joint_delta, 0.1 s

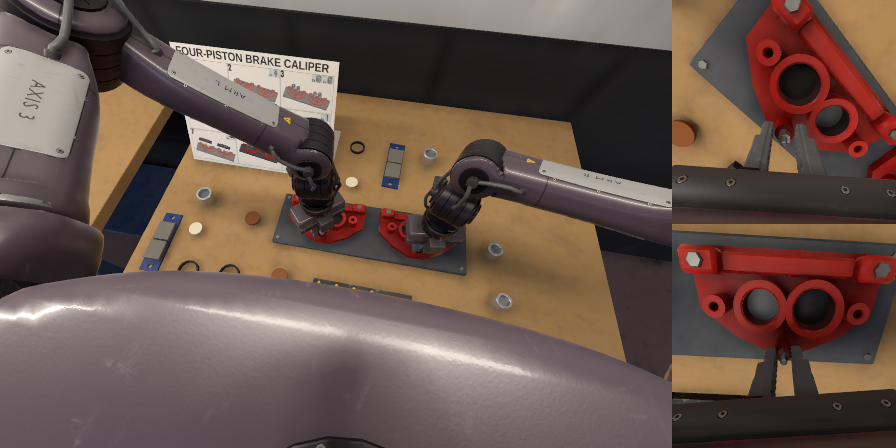R joints 71 41 -98 108 -75 -20 147, 384 -143 65, 0 0 -100, 14 -99 -1, 15. L joints 97 23 -130 108 -52 -5 -147, 386 102 63, 0 0 -100, 66 -75 0, 23. Torso joints 861. Base. Camera 115 11 690, 42 8 -90, 19 -98 0

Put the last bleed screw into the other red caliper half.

R499501499500502498499511 L500500501502499498504499 B500500500
